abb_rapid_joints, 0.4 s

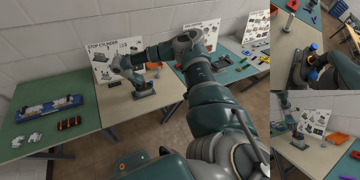R joints 91 29 -118 89 85 -100 169, 511 -188 118, -1 0 -100, -33 -94 0, 18, tips 15 30 124, 24 63 125, 6 64 125, -10 40 62, -21 40 56. Torso joints 810. Base. Head -20 55. Camera 123 -28 671, 54 -20 -82, -34 -94 0
MoveAbsJ [91.5,29.5,-117.6,89.2,84.8,-99.6,169.3], vmax, fine, tool0;
g_MoveTo 18.3;
Set_thumb [15.2,30.3,124.2];
Set_index [24.1,63.2,125.1];
Set_middle [5.7,63.9,125.0];
Set_ring [-9.6,40.3,62.0];
Set_little [-20.8,39.6,55.8];
Set_torso [810.3];
Set_base [0.0,0.0,0.0];
Set_head [-20.1,54.9];

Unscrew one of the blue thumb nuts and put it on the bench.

MoveAbsJ [95.9,34.6,-124.1,105.2,64.1,-89.4,146.5], vmax, fine, tool0;
g_MoveTo 3.1;
Set_thumb [17.0,46.8,118.8];
Set_index [22.8,54.5,122.6];
Set_middle [5.6,55.1,121.8];
Set_ring [-9.6,40.7,57.8];
Set_little [-20.8,39.9,53.4];
Set_torso [812.4];
Set_base [0.0,-0.1,0.0];
